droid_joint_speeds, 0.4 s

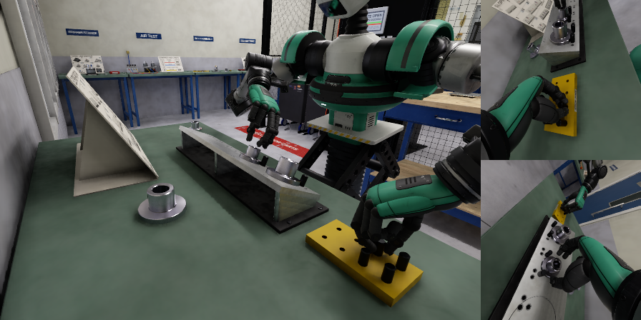R joints 56 25 -50 118 51 -76 -22, 466 45 107, 41 0 -91, 11 99 5, 49, tips 15 15 124, 24 78 125, 6 79 125, -10 41 60, -22 40 54. L joints 52 78 -48 88 115 -67 -65, 485 396 36, 1 0 -100, -45 89 -1, 6, tips 15 -35 125, 24 -55 126, 7 -58 126, -10 -40 66, -22 -39 59. Torso joints 231. Base. Camera 849 532 307, -52 -76 -38, -83 56 1

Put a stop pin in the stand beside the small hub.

[-0.19, 0.56, 0.43, 0.29, 0.52, -0.07, -0.12, 0.47, 0.000, 0.000, 0.000, -0.003, 0.001, 0.002, 0.003, 0.000, 0.000, 0.000, 0.002, 0.010, -0.002, 0.001, 0.002, 0.08, 0.07, 0.07, 0.16, -0.01, -0.09, 0.19, 1.00, 0.000, 0.002, 0.002, 0.000, 0.000, 0.000, 0.000, -0.002, 0.002, 0.000, 0.000, -0.009, -0.001, -0.003, -0.008, 0.000, 0.000, 0.000, 0.000]
